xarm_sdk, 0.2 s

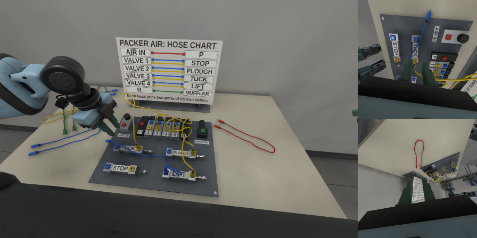R 464 -519 251, 26 70 -67, -94 34 0, 25. L 404 265 167, -2 -14 -99, 99 -17 0, 25. Base. Head 5 50. Camera 175 7 522, 64 6 -76, 9 -100 0
right.set_servo_cartesian([463.8, -518.9, 251.2, 180.0, 48.0, -110.2])
right.set_gripper_position(194)
left.set_servo_cartesian([403.5, 265.2, 167.3, 179.9, 8.0, 80.5])
left.set_gripper_position(197)
base.move(0.0, 0.0, 0.0)
head.move(5.4, 49.9)

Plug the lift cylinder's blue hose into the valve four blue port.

right.set_servo_cartesian([463.9, -518.9, 251.4, 180.0, 48.0, -110.2])
left.set_servo_cartesian([410.1, 291.5, 159.6, 179.9, -1.4, 78.5])
base.move(-0.1, 0.1, 0.0)
